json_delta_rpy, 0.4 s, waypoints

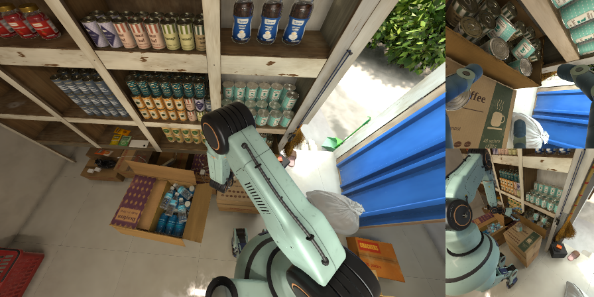R 441 128 327, 75 -42 -51, -20 -88 43, 100, tips 0 -58 146, 50 29 146, -50 29 146. Base. Camera 40 213 1079, 52 2 -85, 4 -100 0

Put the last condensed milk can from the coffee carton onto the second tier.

{"arm": {"position": {"x": -21.0, "y": 26.9, "z": -155.1}, "rotation": {"roll": -1.3, "pitch": -2.7, "yaw": 0.8}, "grip": 0.71, "thumb": {"thumb_x": 0.0, "thumb_y": 0.2, "thumb_z": 0.0}, "index": {"index_x": 0.3, "index_y": 0.3, "index_z": 0.0}, "middle": {"middle_x": 0.0, "middle_y": 0.3, "middle_z": 0.0}}, "base": {"forward": 0.2, "left": -0.1, "turn_left": 0.0}}
